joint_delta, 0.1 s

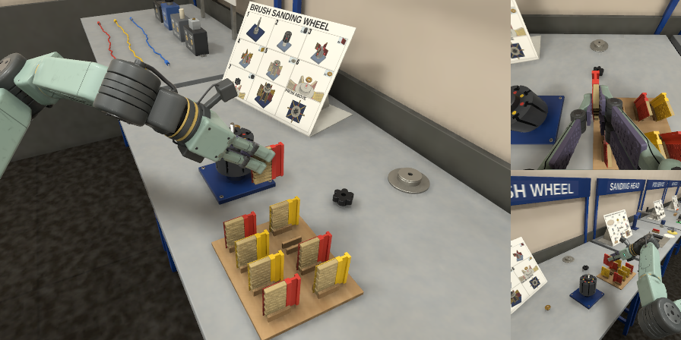R joints -70 103 64 132 108 80 -68, 726 0 1029, 76 0 -65, 0 -100 0, 8. Torso joints 596. Base. Camera 500 -479 1396, 33 73 -60, 90 -43 -2

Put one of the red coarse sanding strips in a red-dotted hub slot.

R411463466512468485582492 B500500500
